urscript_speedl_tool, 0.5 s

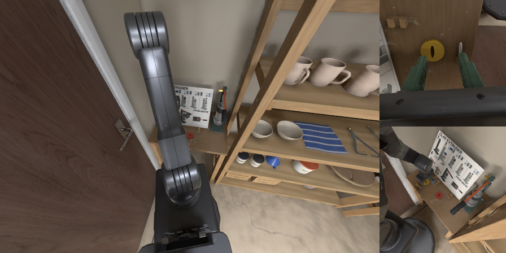R -113 678 541, -11 99 1, -7 0 -100, 44. Camera 794, 0 78 63, 100 0 0

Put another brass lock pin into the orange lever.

speedl(in_tool([-0.086, 0.070, 0.074, -0.01, -0.05, -0.03]), a=5)
rq_move(147)
